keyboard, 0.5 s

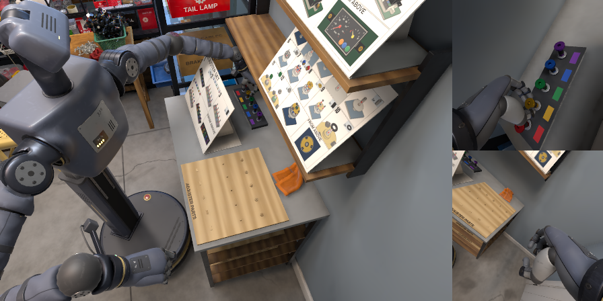R -177 730 165, 0 100 1, 93 0 38, 11, tips 17 28 107, 17 66 108, 6 43 74, -10 40 66, -21 39 60. L 111 1015 1118, -14 99 3, -96 -14 23, 19, tips 15 -30 124, 24 -64 125, 6 -64 125, -10 -41 57, -22 -42 51. Base. Camera 1082, -1 81 58, 100 1 0

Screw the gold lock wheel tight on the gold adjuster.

L> s1 e30 x15 ring 0 -2 -1
